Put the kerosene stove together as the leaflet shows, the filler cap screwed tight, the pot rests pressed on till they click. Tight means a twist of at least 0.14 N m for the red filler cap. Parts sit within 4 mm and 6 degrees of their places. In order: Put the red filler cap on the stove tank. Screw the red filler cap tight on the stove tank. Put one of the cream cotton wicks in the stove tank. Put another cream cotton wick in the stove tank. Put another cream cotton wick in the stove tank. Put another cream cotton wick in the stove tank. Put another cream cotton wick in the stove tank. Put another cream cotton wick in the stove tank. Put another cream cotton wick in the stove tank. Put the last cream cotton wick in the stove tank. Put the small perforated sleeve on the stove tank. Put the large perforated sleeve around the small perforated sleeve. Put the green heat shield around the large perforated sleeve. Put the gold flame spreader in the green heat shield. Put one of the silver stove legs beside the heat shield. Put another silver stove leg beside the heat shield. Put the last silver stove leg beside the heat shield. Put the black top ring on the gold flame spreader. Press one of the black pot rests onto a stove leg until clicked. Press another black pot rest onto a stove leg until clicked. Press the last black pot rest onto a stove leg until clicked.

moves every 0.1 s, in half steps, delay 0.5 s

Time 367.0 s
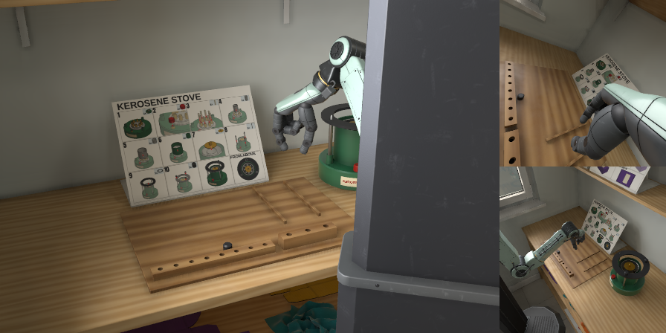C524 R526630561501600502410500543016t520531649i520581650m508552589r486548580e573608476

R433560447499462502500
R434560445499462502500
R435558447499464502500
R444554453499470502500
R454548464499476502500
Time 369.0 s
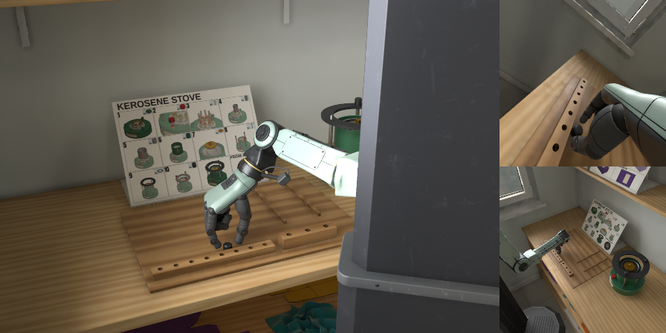C524 R487674529500600500405500469016t520531649i520581650m508552589r486548580e565608474

Ri501494500
Rt500504500i501494500
Rt500504500i501494500
Rt500504500i500499500
Rt500505499i501493498m500500499r500500499
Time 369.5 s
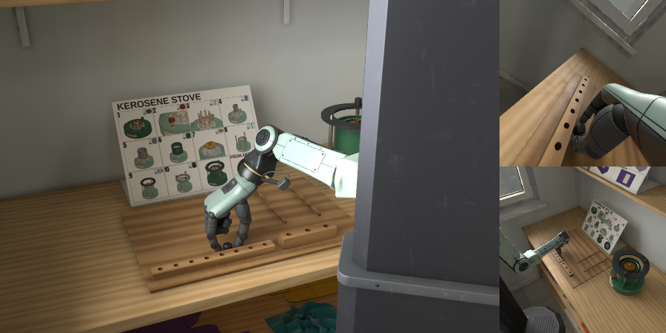C524 R487676529500600500405500469015t520532649i520580650m508552589r486548580e565608475

Rt501511496i502487495m500500496r500500497
R502498501t502517494i503481493r500500496
R505484504500504500500m500500496r500500496
R510468513500508500500t502518495m500500496r500500497
R522464531500518500500m500500496r500500497
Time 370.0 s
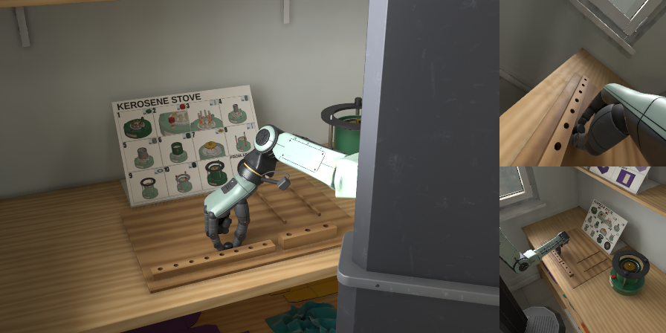C524 R487676529500600500405500469007t520536649i521575651m508552590r486548580e565608475

R536466549500528500500m500500496r500501497
R545468559500534500500
R545466564500536500500i502484495m500500496r500501497
R547464565500536500500
R547462565500538500500m500501497r500501497
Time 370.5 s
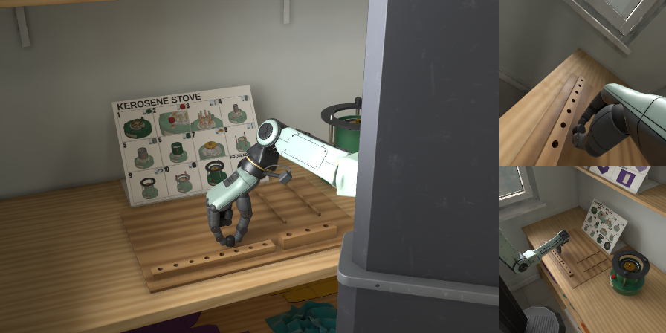C524 R488672531500600500404500473006t520537648i522572650m508552583r486548574e566608474

R547464565501538498500
R547464565501536498500
R546464567501536498500i503483494m500501499r500501499
R546464567501538498500
R547464565501538498500
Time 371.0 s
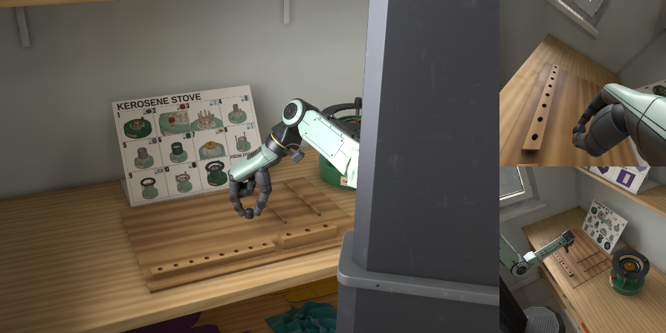C524 R501662548499600500400499506006t520537648i521572650m508552578r486550570e569608474

R547462565503538499500
R545462564503538499500
R547464565501536498500
R547464565500536500500
R547464565500538500500
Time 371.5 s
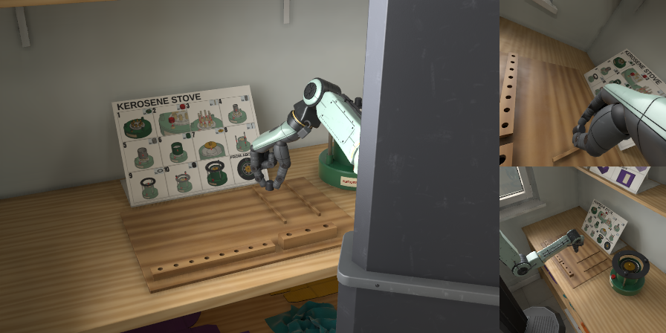C524 R514652566500600499409500542007t520537648i521572650m508554576r486551567e570608477

R547464565501538498500
R545462564501536498500
R546462567503538499500
R547464565501538498500
R547464565501536498500
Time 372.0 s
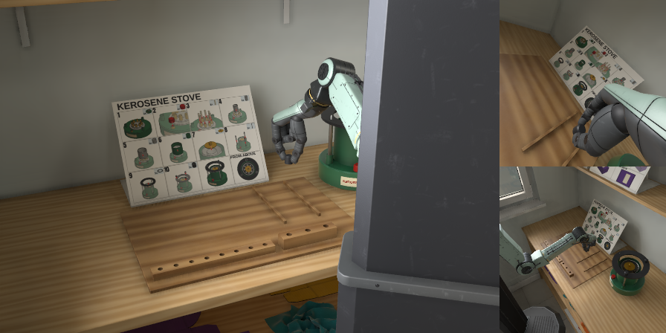C524 R527642584499600499430500571007t520537648i521572650m508554576r486551567e571606484

R547462565503536499500
R545464564501538498500
R547462565501538498500
R547464565501536498500
R546466562501536498500
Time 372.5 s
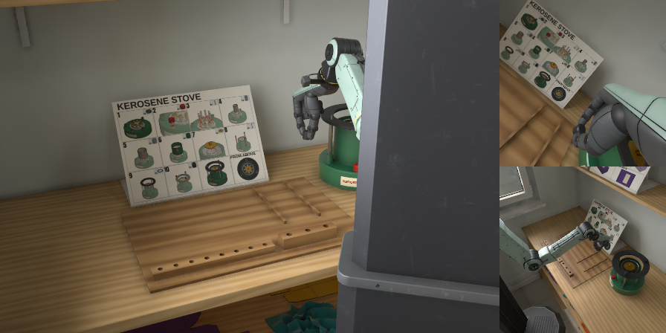C524 R540632602499600499459500591007t520537648i521572650m508554576r486551567e571603495

R540472555501534498500
R533482546501528498500
R519502527503516499500
R506518511
R500516500
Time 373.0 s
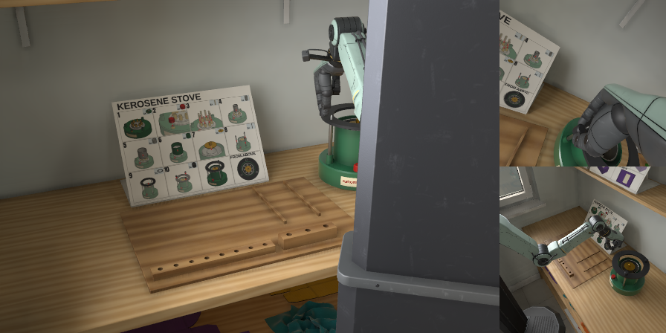C524 R553622620500600499494501600007t520537648i521572650m508554576r486551567e570596509

R500506500500500500500t502512497i501489497
Rt502507498i501493498
R500500500
hold
R498510499t500508498
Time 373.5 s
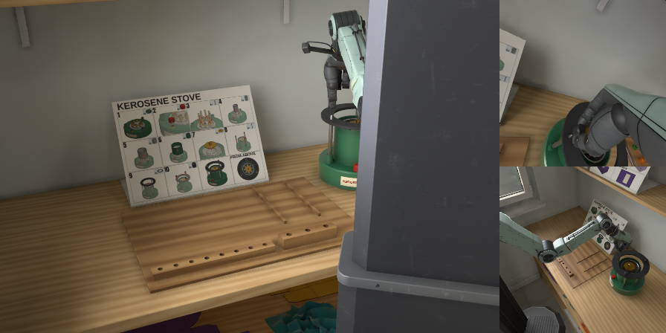C524 R559621628500600500511500599007t520537648i521572650m508554576r486551567e570591517

R498520499
R498524499
R500520500
R500520500
R500520500
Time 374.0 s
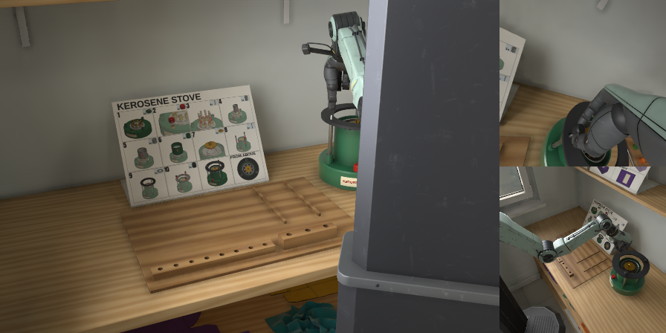C524 R559622628500600500511500599008t521537648i521573650m509554576r486551567e570591517

R500520500
R501518498
R501512498
Rt501510498i501491498
Rt501511497i501490497
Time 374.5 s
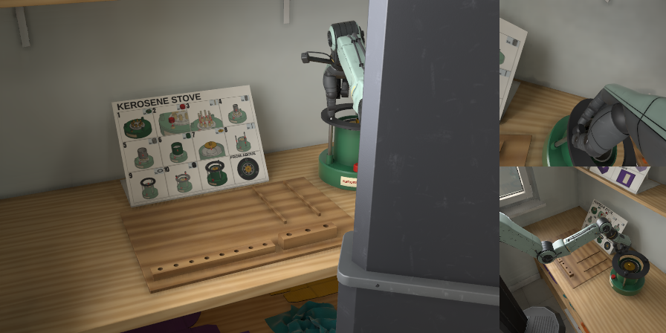C524 R559628628500600500511500599008t520537648i521573650m509554576r486551567e570592515

Rt501513496i501488496
Rt501510497i501490497
R500504500t500503499i500497499
R500500500t500499500i500501500
R501486498
R500472496i500501500
R499464476t501500500
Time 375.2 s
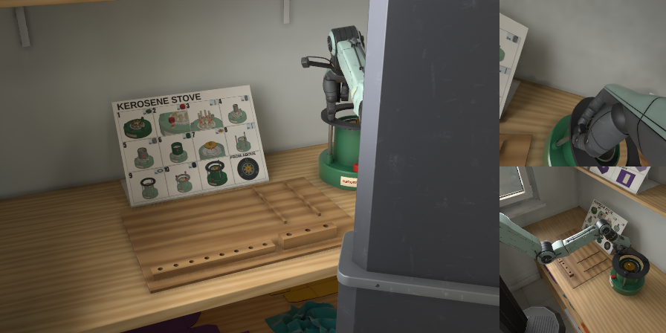C524 R559630628500600500511500599007t520537648i521572650m509554576r486551567e570593515

R498464452t500498500i500502500
R498470432t500493500i499508500m500501504r500498505
R497476423t499490500i498511500m500498508r500499506
R497482429t500489500i499512500m500496507r500499506
R496486442t500489500i499511500m499499507r500499506
R497490460t500489501i500511500m499502504r500499506
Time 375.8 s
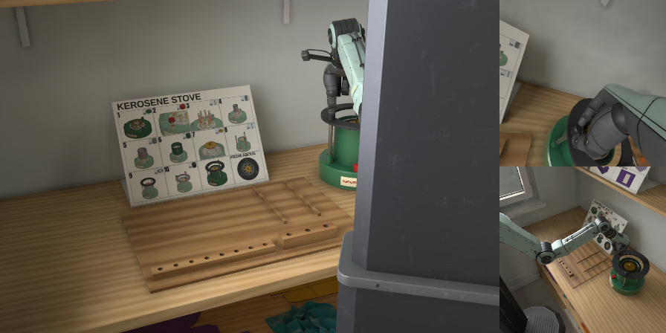C524 R559624625500600500511500599009t520536648i521574650m509554576r486551567e570593514

R497494475t500493501m500501505r500499504
R498498488t500498500m500500503
Rr500500501
hold
hold
